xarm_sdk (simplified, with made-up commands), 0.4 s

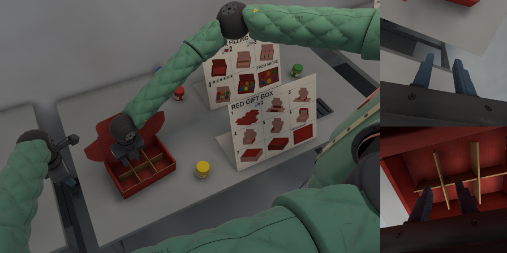R 728 213 94, 1 -1 -100, -31 -95 0, 38. L 774 423 217, -4 -13 -99, -95 31 0, 32. Base. Camera 227 562 1076, 34 -50 -80, -80 -60 4
right.set_servo_cartesian([727.5, 212.9, 93.8, 179.7, -0.5, -18.2])
right.set_gripper_position(295)
left.set_servo_cartesian([773.8, 423.3, 217.0, 180.0, -8.0, -108.3])
left.set_gripper_position(250)
base.move(0.0, 0.0, 0.0)

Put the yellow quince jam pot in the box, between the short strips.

right.set_servo_cartesian([693.8, 186.3, 120.3, 180.1, -3.6, -18.6])
right.set_gripper_position(404)
left.set_servo_cartesian([773.6, 423.1, 217.2, 180.0, -8.0, -108.3])
